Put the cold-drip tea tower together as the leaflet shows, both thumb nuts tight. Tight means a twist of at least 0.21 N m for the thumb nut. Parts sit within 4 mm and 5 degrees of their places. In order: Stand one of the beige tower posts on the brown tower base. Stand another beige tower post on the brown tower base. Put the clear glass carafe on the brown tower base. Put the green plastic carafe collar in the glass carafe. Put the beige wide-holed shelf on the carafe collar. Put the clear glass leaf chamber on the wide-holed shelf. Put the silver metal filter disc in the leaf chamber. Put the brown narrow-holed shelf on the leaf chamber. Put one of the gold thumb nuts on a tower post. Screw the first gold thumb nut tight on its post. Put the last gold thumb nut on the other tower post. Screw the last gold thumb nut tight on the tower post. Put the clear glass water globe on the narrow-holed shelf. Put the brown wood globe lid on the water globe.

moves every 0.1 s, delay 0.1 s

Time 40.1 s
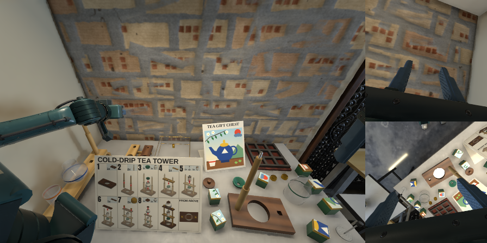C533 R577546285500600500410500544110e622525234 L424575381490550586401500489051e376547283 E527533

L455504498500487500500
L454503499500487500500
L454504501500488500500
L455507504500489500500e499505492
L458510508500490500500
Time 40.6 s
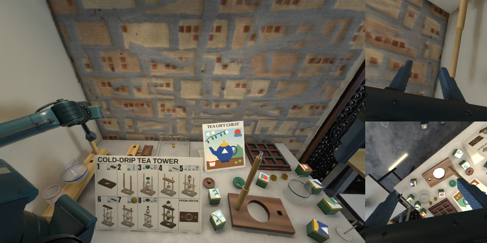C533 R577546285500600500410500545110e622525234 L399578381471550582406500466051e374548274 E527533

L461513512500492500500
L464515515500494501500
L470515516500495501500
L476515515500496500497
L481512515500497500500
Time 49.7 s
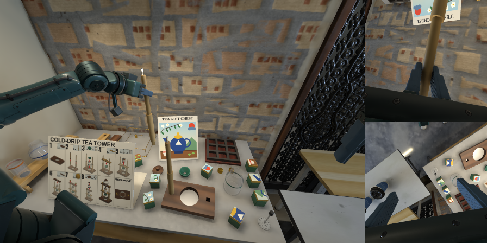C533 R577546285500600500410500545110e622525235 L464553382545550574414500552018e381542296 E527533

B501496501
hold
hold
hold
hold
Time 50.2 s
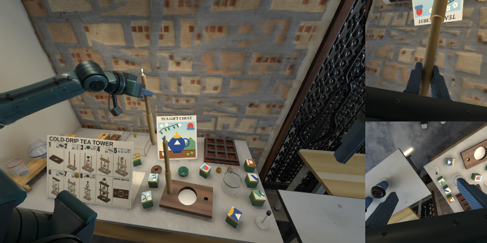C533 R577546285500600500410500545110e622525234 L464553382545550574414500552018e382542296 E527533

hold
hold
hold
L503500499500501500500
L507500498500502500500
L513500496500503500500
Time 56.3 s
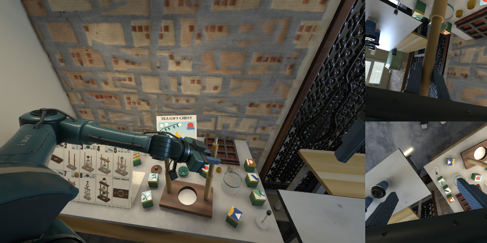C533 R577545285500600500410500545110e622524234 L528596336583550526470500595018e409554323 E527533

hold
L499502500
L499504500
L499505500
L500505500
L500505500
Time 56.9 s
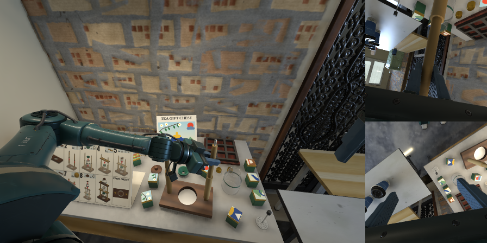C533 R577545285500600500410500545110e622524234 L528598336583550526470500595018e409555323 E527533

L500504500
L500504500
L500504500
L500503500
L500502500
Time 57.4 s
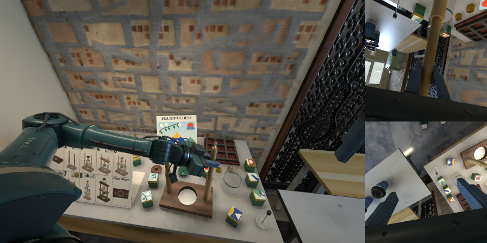C533 R577545285500600500410500545110e622524234 L528600336583550526470500595018e409556323 E527533

L500502500
L500502500
L500502500
L500502500
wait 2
L500501501
L500500501
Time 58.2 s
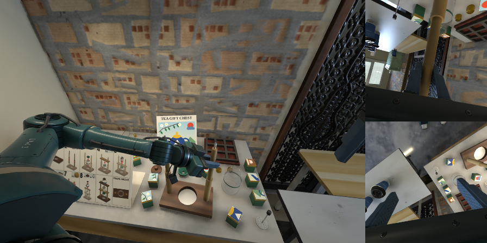C533 R577545285500600500410500545110e622524235 L528601336583550526470500595018e409557323 E527533

Le501496501
hold
hold
hold
L499500500500500500528
hold
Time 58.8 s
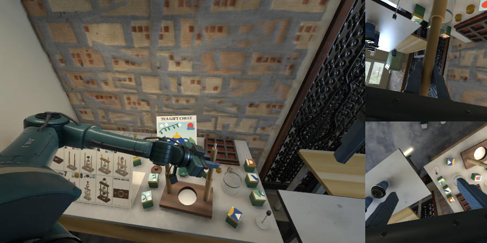C533 R577546285500600500410500545110e622525234 L528601336583550526470500595018e409556323 E527533

hold
hold
hold
hold
hold
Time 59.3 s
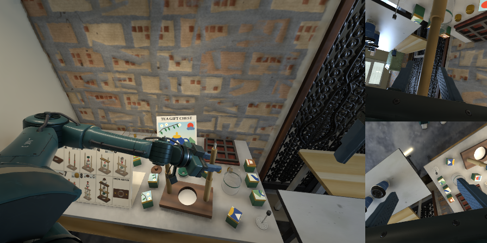C533 R577546285500600500410500545110e622525234 L528601336583550526470500595046e409556323 E527533

hold
R500502502 L500497499
R499505505501499500500e500497498 L499493499
R498510508502499499500e499494498 L497488499
R497513512503499498496e499493498 L495482499500500500504
R496518517505498498500e498492499 L493475498500500500500
R496523521506497498494e499498502 L491470498500500501506
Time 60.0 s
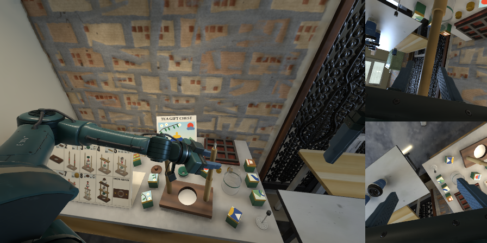C533 R577550288502600502410500543109e622523234 L527596336583550526470500595047e408553322 E527533

R496527524507497498500e499506507 L490465498499501504500
R494530526507497498497 L488462498498501507504
R494531528508496497500 L487461498497502510500
R494531529508496497497 L487461500497502511504
R494531530508496497500 L486465506497503513500
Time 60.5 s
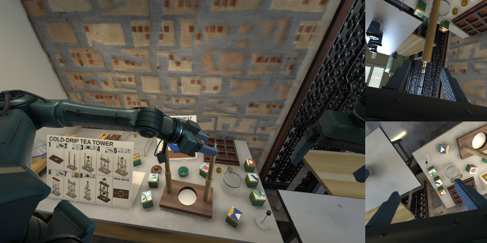C533 R574565302506599515407499538100e620526239 L520576335578559523471500596057e403539320 E527533

R494532531508497497497 L484471513497505514504
R493533532508497497500 L485481520498510512500
R493532531508496497497 L487493525499513510504
R494533530508496497500 L487500531500514509500
R495534528508496497500 L487504535500514509504
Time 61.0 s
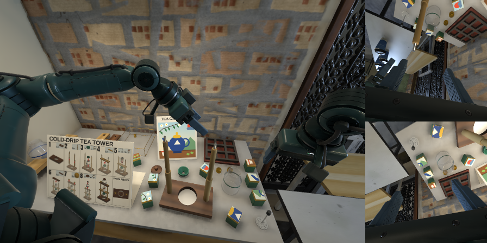C533 R570583319510595530405500531091e617534248 L512563343565575511485498599069e404532320 E527533

R494534527508497498500 L488506536500514509500
R491535526508497498497 L488506537501514509504
R490536523507497498500 L488506538501514509500e523496512
R490536521506497499500 L488507537501514509503e526494512
R489536520506497499500 L489512531501513509500
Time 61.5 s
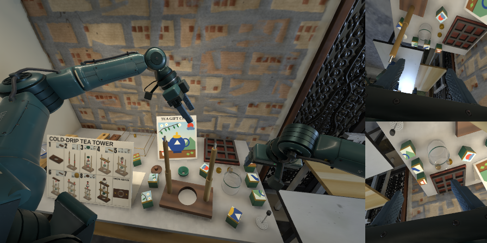C533 R566602333511590543403501524088e612545256 L505566363552585495513498599077e414531326 E527533

R488536519506498499500 L491520525501511508500
R487535517506498499500 L493531518501506505500
R488533516506498499497 L496540512
R491528514505498499500 L498543506
R494524511504498499497 L499543501e497514500
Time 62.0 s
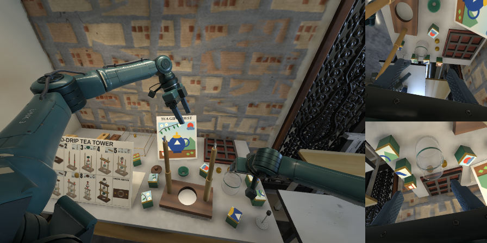C533 R559622343511584553402500519087e604557262 L501580375541590487529500596080e423535330 E527533

R497519510 L499544499e499513501
R499516509 L498545498e499516501
R500515509 L498545499e501517500
R500515509 L499544500
R500514508 L499544500
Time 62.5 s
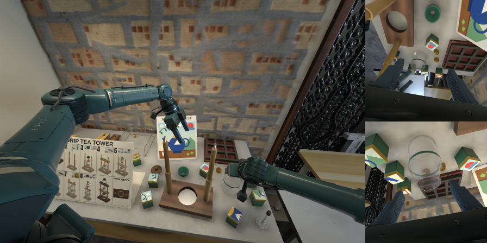C533 R557633349510582556402500518084e599563265 L500605375541591488529500596080e423544331 E527533

R500513508501500500497 L499544500
R501513509 L500544501
R502512509500500500496 L501544500e512518502
R501508507 L500545499
R501506504 L500545499
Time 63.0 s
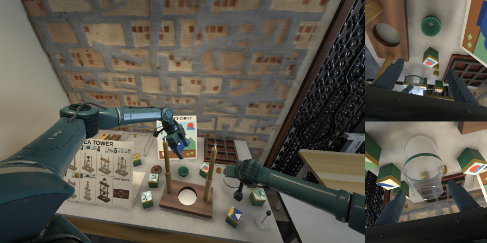C533 R557640354510582556402500518079e594567267 L500629375541591488529500596080e427555331 E527533

L500542499
L500537499
L499530499
L499524499
L499520500e509509499
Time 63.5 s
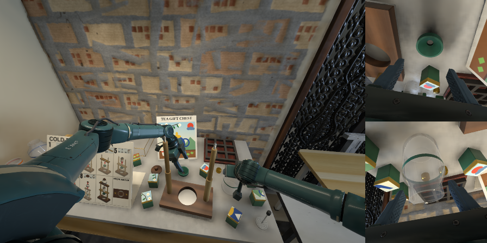C533 R558642355510582556402500518079e593568267 L500651374541591488529500596080e434567330 E527533

L500517500
L500516501
L500516501500501500500
L500516501
L501515500
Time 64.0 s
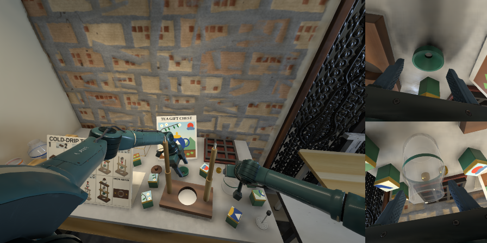C533 R558641355510582556402500518079e593568267 L499661374541591487529500596080e439572329 E527533

L500512500
L500508500
hold
L500501500
hold
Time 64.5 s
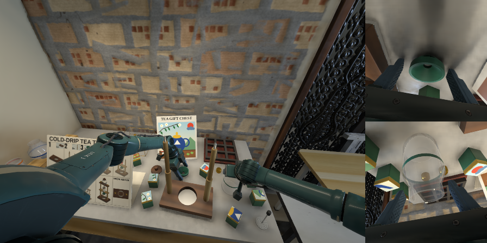C533 R558641355510582556402500518079e593568267 L500667374541590487529500596080e443576328 E527533

hold
R500500500500500500494 L500500500500500500494
hold
hold
R500500500500500500494 L500500500500500500494
hold
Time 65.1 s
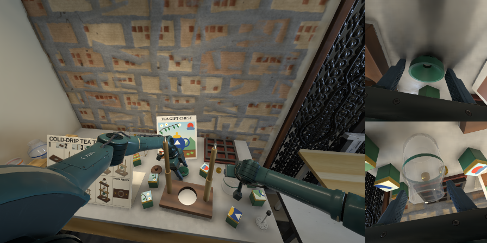C533 R558641355510582556402500518069e593568267 L499667374541590487529500596070e443576328 E527533

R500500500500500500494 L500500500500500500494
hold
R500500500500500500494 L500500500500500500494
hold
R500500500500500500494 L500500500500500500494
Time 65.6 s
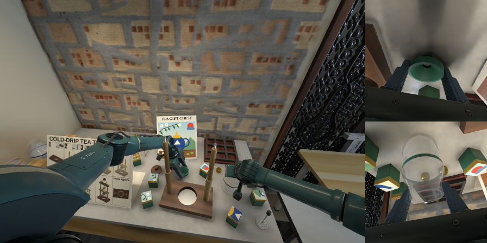C533 R558641355510582556402500518057e593568267 L499667374541590487529500596058e443576328 E527533

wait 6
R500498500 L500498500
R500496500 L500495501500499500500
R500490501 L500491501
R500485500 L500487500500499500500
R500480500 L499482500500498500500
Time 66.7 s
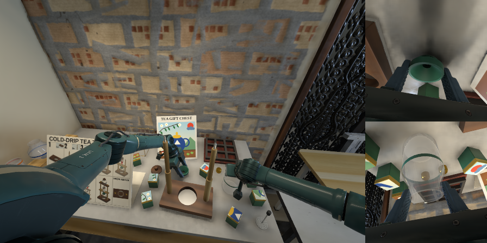C533 R558640355510582556402500518057e594567267 L499664374541590488529500596058e441575328 E527533

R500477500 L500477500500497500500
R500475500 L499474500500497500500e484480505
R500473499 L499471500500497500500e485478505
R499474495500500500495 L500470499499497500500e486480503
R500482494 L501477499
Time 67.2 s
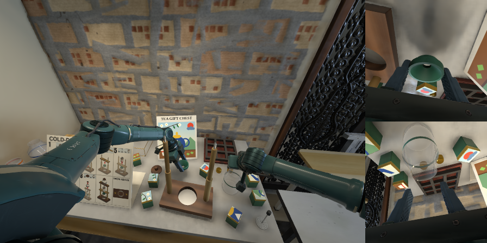C533 R558627355510582557402500518051e597560267 L499652375541591490523500597058e433565330 E527533

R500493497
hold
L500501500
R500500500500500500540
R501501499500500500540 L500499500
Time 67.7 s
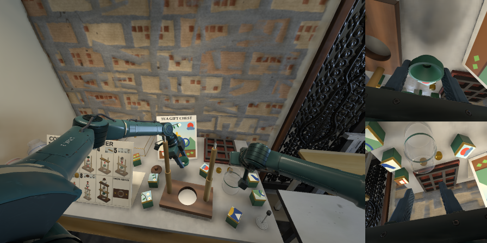C533 R557622353510582556402500518047e599557267 L499646374541591490522500598058e431562331 E527533

R501504500500500500540
R500507500500500500540
R500509501500500500540
R500512501500500500533
R500515501
